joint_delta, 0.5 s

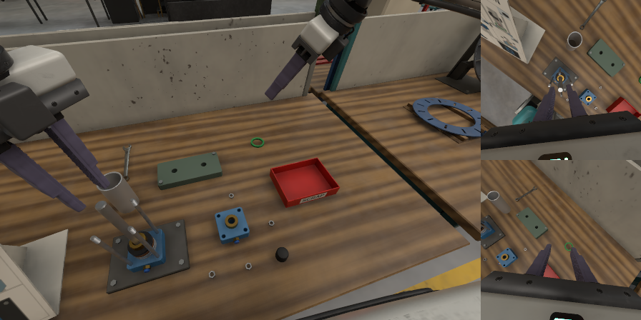R joints 114 51 -99 93 -73 69 -3, 565 -193 261, 35 35 -87, 71 -70 0, 50. L joints 125 45 -96 119 120 -95 128, 343 165 260, 1 0 -100, 81 -59 0, 30. Torso joints 368. Base. Camera 147 -16 495, 66 -14 -74, -20 -98 0

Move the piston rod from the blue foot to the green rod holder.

L498498498511504510532500 B500500500
